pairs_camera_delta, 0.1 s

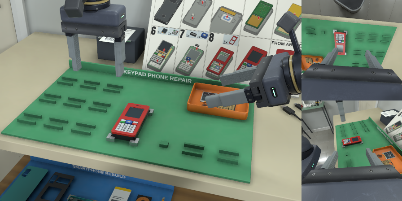R 128 -20 655, -81 18 55, 43 -46 78, 80. L -104 -67 704, 0 85 52, -96 -14 23, 80. Camera 468, 2 -85 -52

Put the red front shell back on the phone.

R: position x=+4 y=-5 z=-6 rotation rx=+0.0 ry=-0.1 rz=+0.0 | L: position x=-12 y=-4 z=-4 rotation rx=-0.1 ry=-0.1 rz=+0.1
